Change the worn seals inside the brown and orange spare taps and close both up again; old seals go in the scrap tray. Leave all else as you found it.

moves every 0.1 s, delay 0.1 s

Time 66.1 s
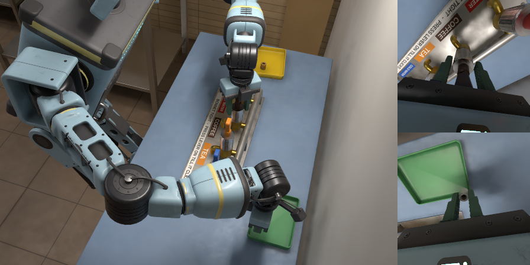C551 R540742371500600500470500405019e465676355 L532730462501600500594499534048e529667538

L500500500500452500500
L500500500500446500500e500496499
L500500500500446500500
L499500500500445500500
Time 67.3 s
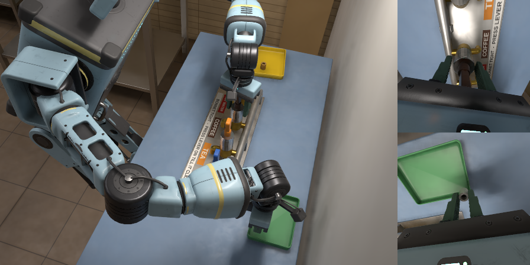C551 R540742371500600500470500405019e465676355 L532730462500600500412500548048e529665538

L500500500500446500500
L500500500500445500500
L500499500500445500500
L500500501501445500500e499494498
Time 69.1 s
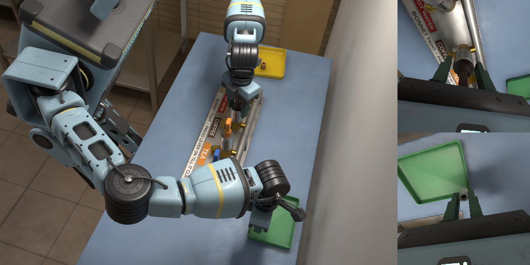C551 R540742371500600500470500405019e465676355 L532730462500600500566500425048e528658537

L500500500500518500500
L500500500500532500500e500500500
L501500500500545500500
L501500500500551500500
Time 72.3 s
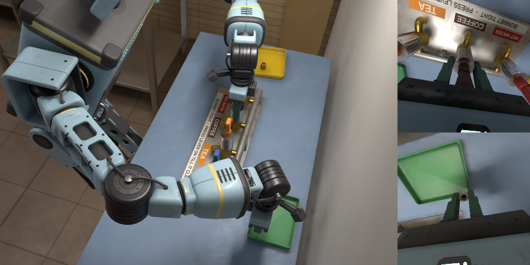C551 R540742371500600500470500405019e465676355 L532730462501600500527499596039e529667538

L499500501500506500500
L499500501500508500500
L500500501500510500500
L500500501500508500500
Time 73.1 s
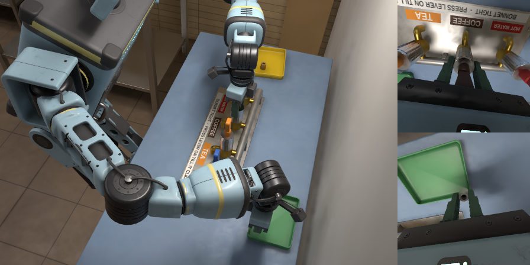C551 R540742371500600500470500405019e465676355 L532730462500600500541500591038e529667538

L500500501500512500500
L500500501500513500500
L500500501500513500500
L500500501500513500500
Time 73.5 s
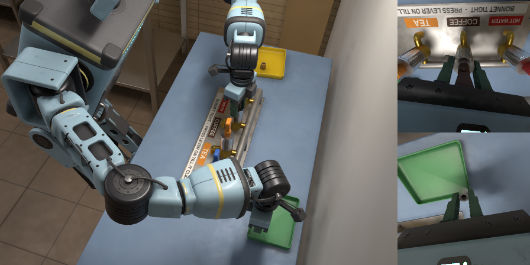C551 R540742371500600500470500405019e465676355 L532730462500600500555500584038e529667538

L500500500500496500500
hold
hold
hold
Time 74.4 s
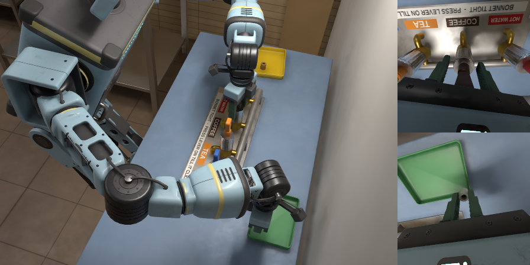C551 R540742371500600500470500405019e465676355 L532730462500600500555500583056e529668538

L500492500
L500478500
L500465500
L500456501
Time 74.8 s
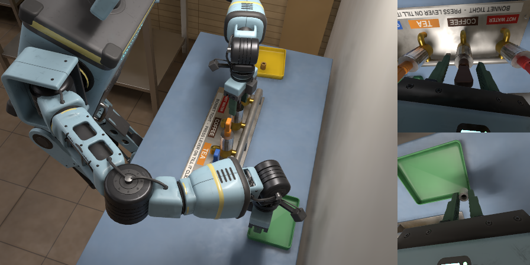C551 R540742371500600500470500405019e465676355 L532723462500600500555500583056e529665538

L499454497500504500500
L497458489500510500500
L493472477500515501500e495483476
L489490465500517500500
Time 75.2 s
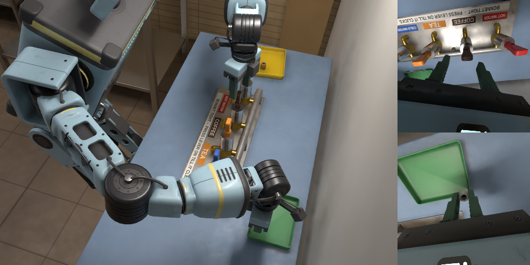C551 R540742372500600500470500405019e465676355 L531706460500600500561500579056e528656536

L486502458500517500500
L486506457500516500500
L488507462500516500500
L491507472500517500500
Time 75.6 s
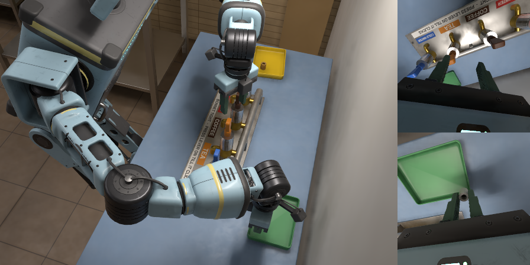C551 R540742371500600500470500405019e465676355 L525705440500600500581500559056e525655519

L495505484499513500500
L499502494
L500500499500501499500
L500500500
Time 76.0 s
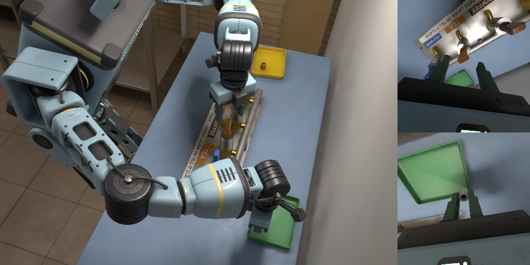C551 R540742371500600500470500405019e465676355 L523707434500600500589500546056e522657511

L500500500500500500500
hold
hold
L500511500500502500500
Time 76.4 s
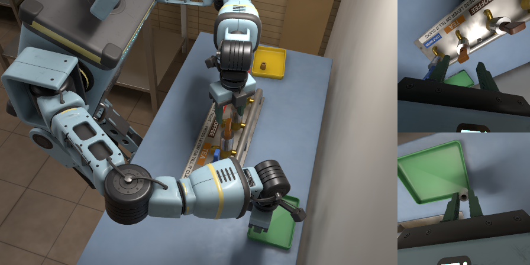C551 R540742371500600500470500405019e465676355 L523707434500600500589500546056e522657511

L500524500500504500500
L500536500500507500500
L500541500500509500500
L499537500499510500500
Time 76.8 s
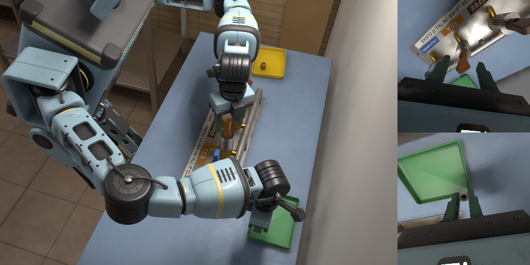C551 R540742371500600500470500405019e465676355 L523719434500600501592500538056e523662511

L499526500499509500500
L500516500500507500500
L500509500500505500500
L500505500500503500500
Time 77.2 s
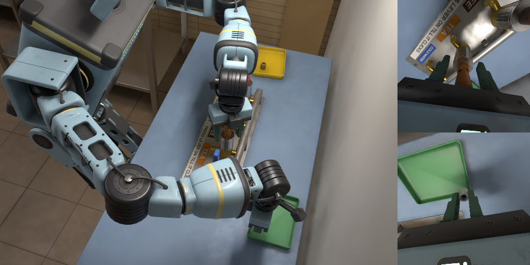C551 R540742371500600500470500405019e465676355 L523729434500600500596500527056e523669511

hold
hold
L500499500500500500473
hold
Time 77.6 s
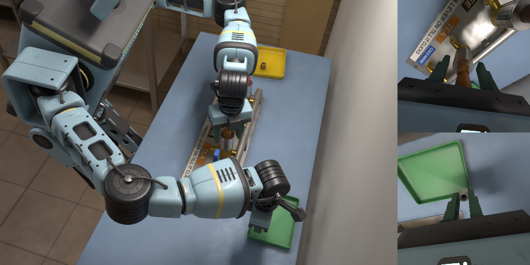C551 R540742371500600500470500405019e465676355 L523730434500600500597500525056e524670511

hold
hold
L501500500500496500500
L501500500500478500500
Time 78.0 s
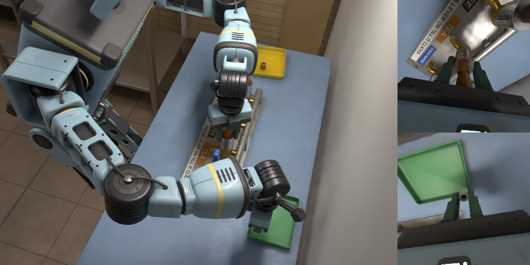C551 R540742371500600500470500405019e465676355 L523730434500600500597500526039e524670511

L501500500500457500500
L501500500501448500500e499495499
L501500500501446501500
L501500500500446501500
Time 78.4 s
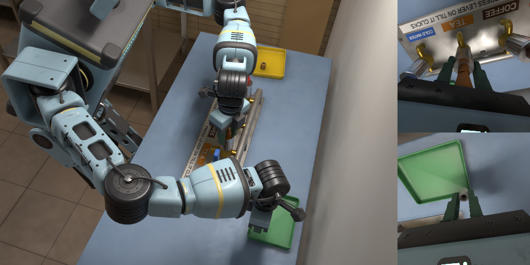C551 R540742371500600500470500405019e465676355 L523730434500600500564500576038e523669511

L501500500500446500500
L501500500500446500500
L501500500500447500500
L501500501500447500500
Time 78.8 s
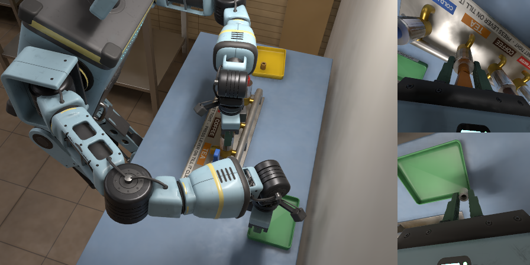C551 R540742371500600500470500405019e465676355 L523730434500600500499500600038e523668511

L501500501501447501500e500495501
L501500501501447501500
L501500501501447500500
L501500501501447501500
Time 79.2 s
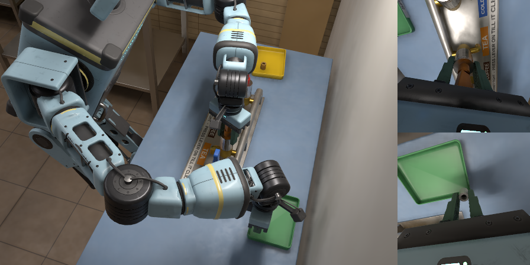C551 R540742371500600500470500405019e465677355 L523730434500600500427500568038e523667511

L501500501501447501500
L501500501501447501500
L501500501501447501500
L501500501501447501500
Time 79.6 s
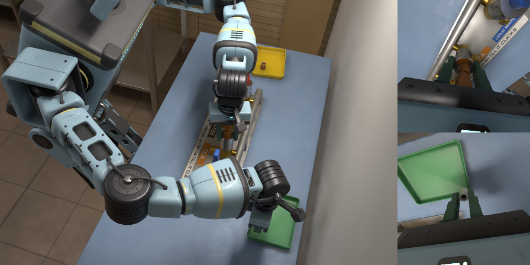C551 R540742371500600500470500405019e465677355 L523730434501600499401501485038e523665511

L500500501501447501500e499495499
L500500501501447501500
L500500501501447501500
L500500501500447501500
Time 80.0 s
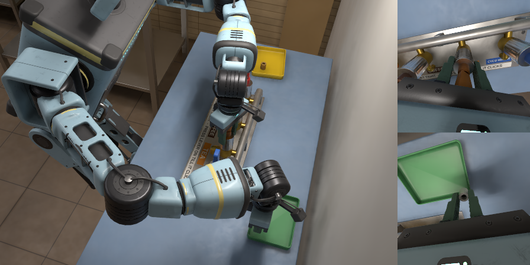C551 R540742371500600500470500405019e465677355 L523729434501600500442500419038e523664510

L500500501500447501500e499494499
L500500501500447501500
L500500501500447501500
L500501501500447501500
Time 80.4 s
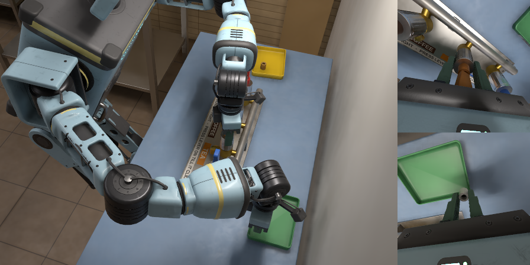C551 R540742371500600500470500405019e465676355 L523729434501600500519500402038e522661510

L500501501500448501500
L500501501501448501500
L500501501501452501510e498493499
L500501501501477501500
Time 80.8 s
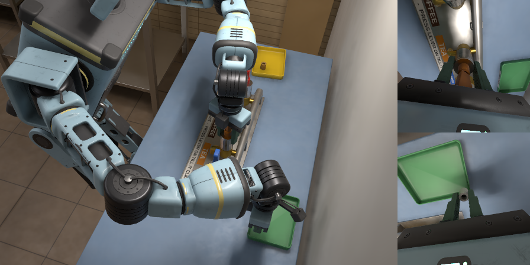C551 R540742371500600500470500405019e465677355 L523729434501600500583499444038e522659510

L500500500500507501500
L500499499500532500500
L500500500500547500500
L499500500500553500500
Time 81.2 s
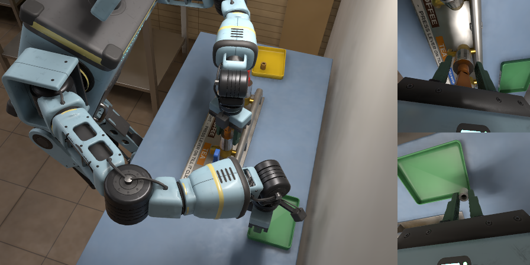C551 R540742371500600500470500405019e465677355 L523729434500600500570500429048e522659509

L500500500499555500500
L500500500499555500500
L500500500500555500500
L500500500500554500500e500502500
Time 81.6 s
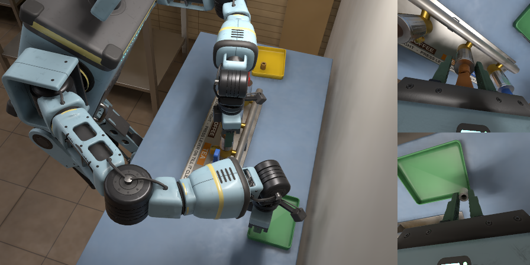C551 R540742371500600500470500405019e465677355 L523729435500600500495500400048e523662510

L500500500499554500500
L500500500499555500500
L500501500500555500500
L500500500500554500500
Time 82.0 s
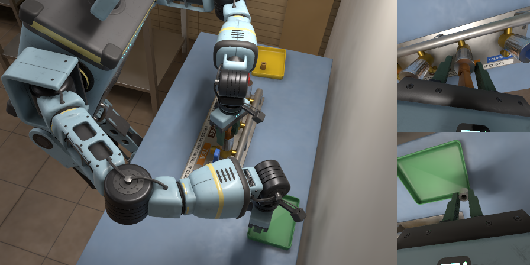C551 R540742371500600500470500405019e465677355 L523729434500600500422500437048e523664510

L500500500499555500500
L500500500499554500500
L500500500499554500500
L500500500499555500500e500500500
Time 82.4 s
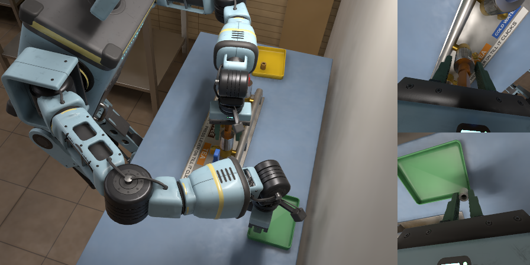C551 R540742371500600500470500405019e465677355 L523729434500600500401500515048e523666511

L500500500500555499500
L500500500500554499500
L500500500500554500500
L501500500499555500500
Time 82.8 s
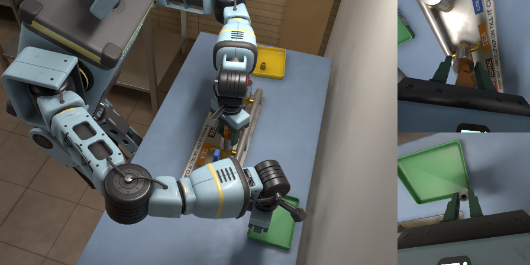C551 R540742371500600500470500405019e465676355 L523730434500600500445500583048e523667511

L500500500499555500500
L500500500500555500500
L500500500500550500500
L500500499500531500500
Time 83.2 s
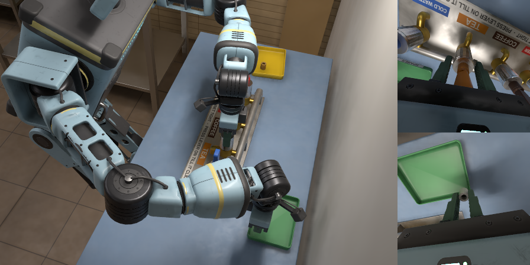C551 R540742371500600500470500405019e465676355 L523729434500600500524500597048e523668511

L500500500500511500500
hold
hold
L500500500500492500481
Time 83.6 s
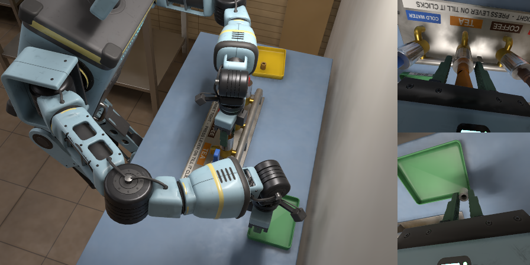C551 R540742371500600500470500405019e465676355 L523729434500600500542500591048e523669511

L500500500500482500500
L500500500500466500500
L500500501501452500500e500496500
L500500500501446500500
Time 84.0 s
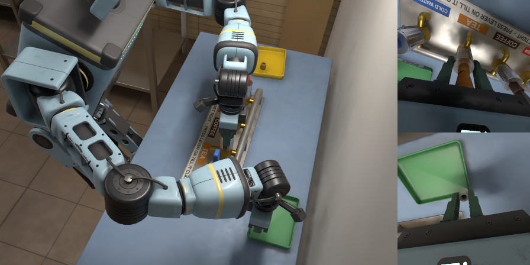C551 R540742371500600500470500405019e465676355 L523729434500600500504500600039e524669511

L500500500501446500500
L500500501501446500500
L500500501501445501500
L500500500501445501500e499495499
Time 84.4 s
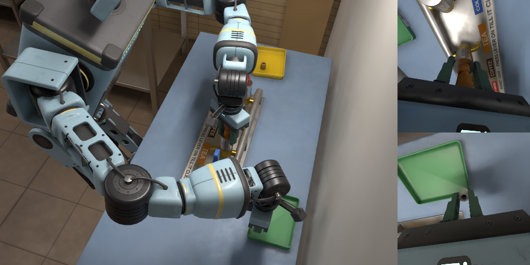C551 R540742371500600500470500405019e465677355 L523729434500600499437501578039e524667511

L500500500501446501500
L500500500501446501500
L500500500501445501500
L501500500501445501500
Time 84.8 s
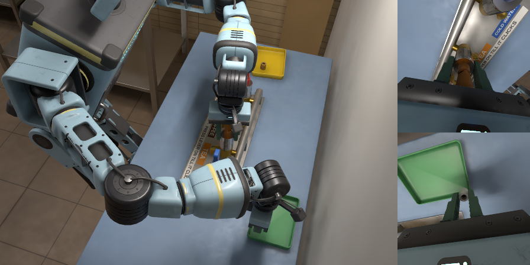C551 R540742371500600500470500405019e465677355 L523729434501600500400501496039e523665511

L501500500500445501500
L501500500500445501500
L501500500500446501500e499493501
L501500500500446500500
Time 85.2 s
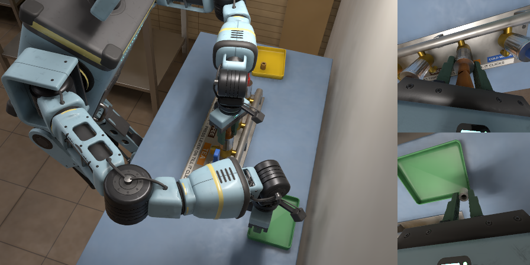C551 R540742371500600500470500405019e465677355 L523729434500600500436500423039e523664510

L501500500500445500500
L501500501500445500500
L501500501501446500500
L501500501501446501500
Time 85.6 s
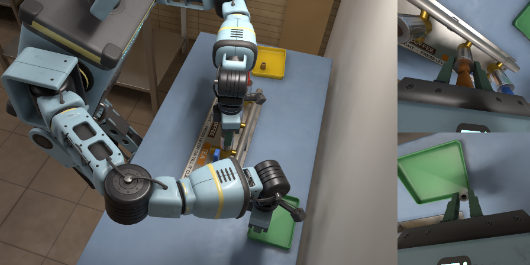C551 R540742371500600500470500405019e465677355 L523729434500600500514500401039e522661510

L501500501501445501500
L501500501501445500500
L501500501501450500510
L501501501501477500509
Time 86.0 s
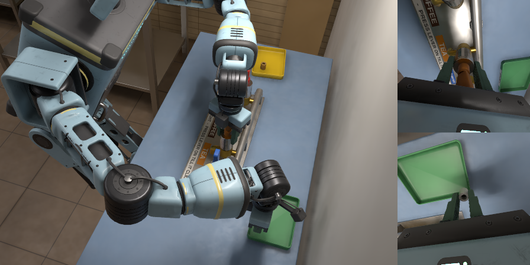C551 R540742371500600500470500405019e465677355 L523729434500600499582499443039e522659510

L500500501501507500500
L499500500500532500500
L499500499500547500500
L500500500500553500500
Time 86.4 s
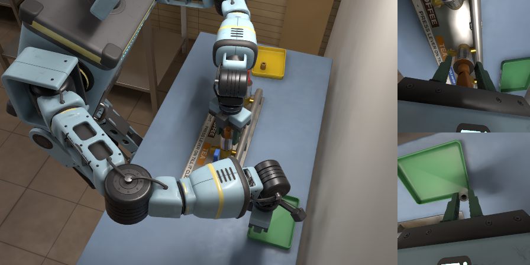C551 R540742371500600500470500405019e465676355 L523729434500600500569500428048e522659510

L500500500500555500500e500502500
L500500500500555500500
L500500500499555500500
L500501500499555500500
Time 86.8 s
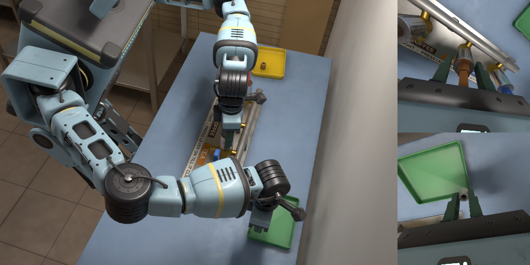C551 R540742371500600500470500405019e465676355 L523729434500600500493500400048e522661510

L500499500499554500500
L500500500500554500500
L500500500500555500500
L500500500499555500500
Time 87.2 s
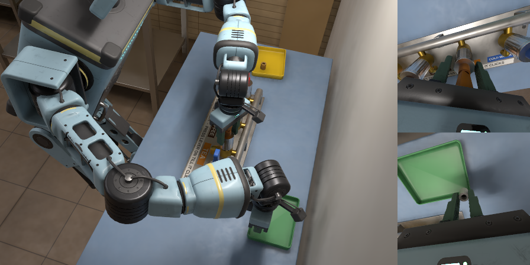C551 R540742371500600500470500405019e465676355 L523729434500600500422500438048e523664510

L501500500499555500500
L500500500499554500500
L500500500499554500500
L500500500500555499500
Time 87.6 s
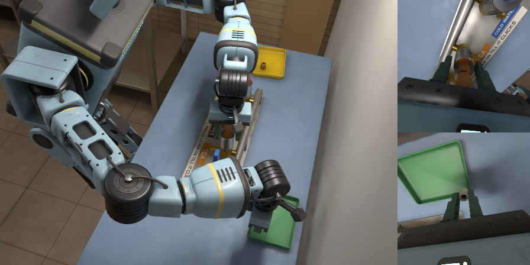C551 R540742371500600500470500405019e465676355 L523729434499600500401499516048e523666511

L500500500500555499500
L500500500499555500500
L500500500499554500500e501500501
L500500500500554500500
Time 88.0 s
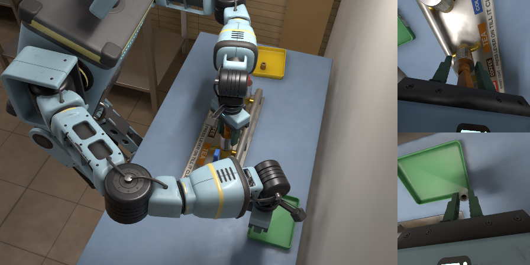C551 R540742371500600500470500405019e465676355 L523729434500600500446500584048e523668511

L500500500500554500500
L500499500500555500500
L500500500500551500500
L500500500500532500500
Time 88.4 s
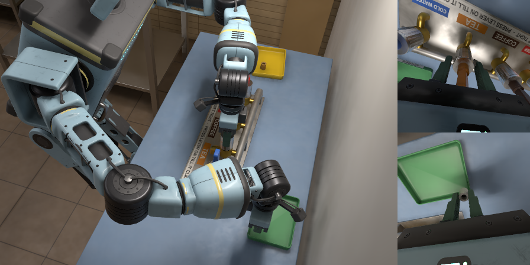C551 R540742371500600500470500405019e465676355 L523729434500600500525500597048e523668511

hold
L500500500
hold
L500500500500499500481
L500500500500492500500
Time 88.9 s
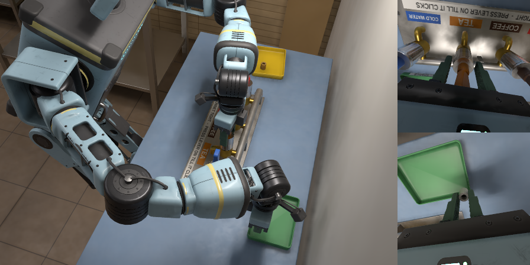C551 R540742371500600500470500405019e465676355 L523729434500600500543500590048e523669511

L500500500500483500500
L501500501500467500500
L501500500500452500500
L501500500501446500500e499494500
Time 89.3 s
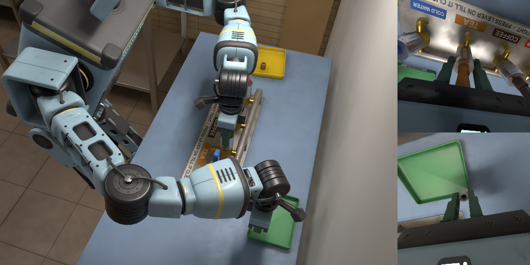C551 R540742371500600500470500405019e465676355 L523729434500600500516500599039e523669511

L501500500501445500500
L501500501501445500500
L501500501501446500500
L500500501501446500500
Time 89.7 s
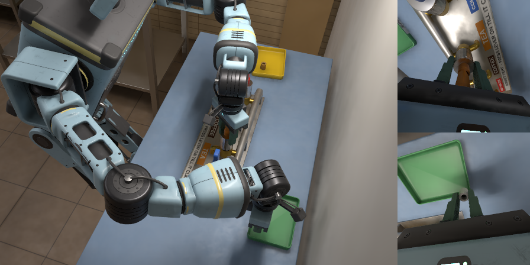C551 R540742371500600500470500405019e465676355 L523729434500600499438500579039e523667511

L501500500501445501500
L501500500501445501500
L501500500501445501500
L501500500501445501500e499494499
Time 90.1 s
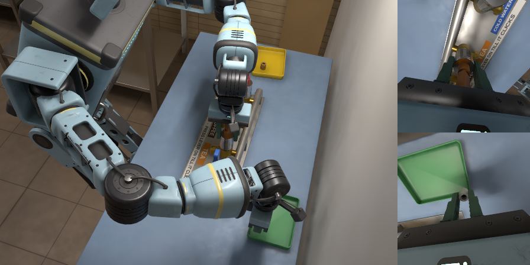C551 R540742371500600500470500405019e465676355 L523729434500600499400500507039e523666511

L501500500501445501500
L501500500501445501500
L501500500500446500500
L501500500500445500500
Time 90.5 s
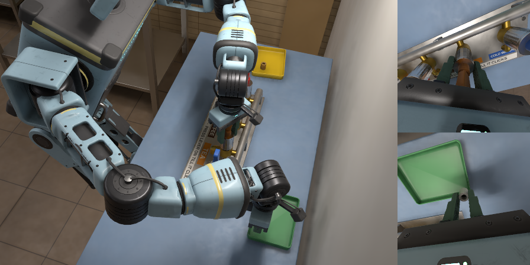C551 R540742371500600500470500405019e465676355 L523729434500600500428500431039e523664510

L501500501501445500500
L501500501501445500500
L501500501501445500500
L501500501501445500500e498492498
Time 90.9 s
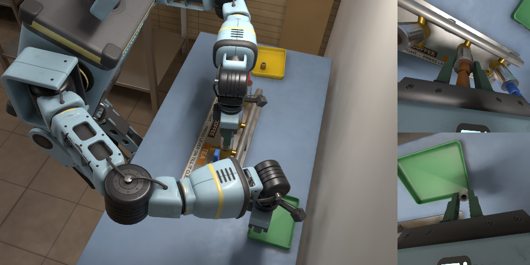C551 R540742371500600500470500405019e465676355 L523729434500600500502500400039e523662510

L501500501501445500500
L501501501501446501500
L501501501501451501510
L501501501501476500509
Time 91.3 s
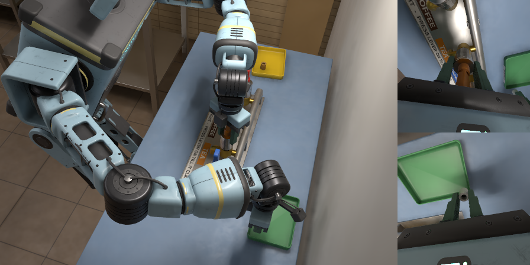C551 R540742371500600500470500405019e465676355 L523729434500600499575500434039e522659510

L500500501501506500500
L499500500500531500500
L500500500500547500500
L500500500500554500500
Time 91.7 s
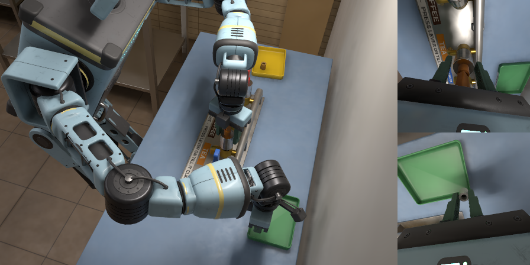C551 R540742371500600500470500405019e465676355 L523729434500600500576500435048e522659510

L500500500500555500500
L500500500500555500500
L500500500499555500500e501503501
L500500500499554500500
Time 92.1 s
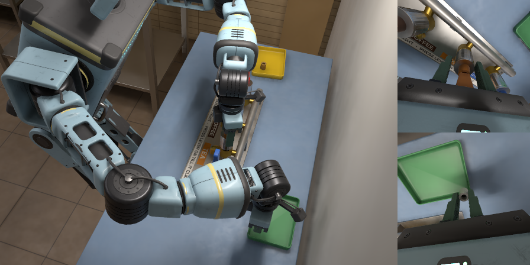C551 R540742371500600500470500405019e465676355 L523729434500600500503500400048e522662510

L500500500499554500500
L500500500500555500500
L500500500500555500500
L500500499499554500500
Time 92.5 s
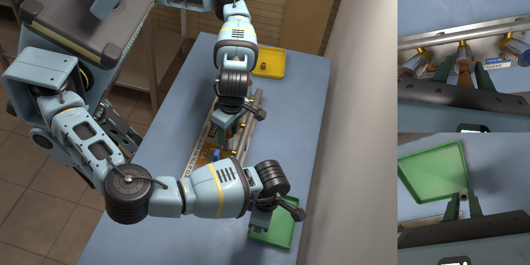C551 R540742371500600500470500405019e465676355 L523729435500600500428500431048e523664510

L500500500499554500500
L500500500499555500500
L500500500499555500500e500499499
L500500500499554499500
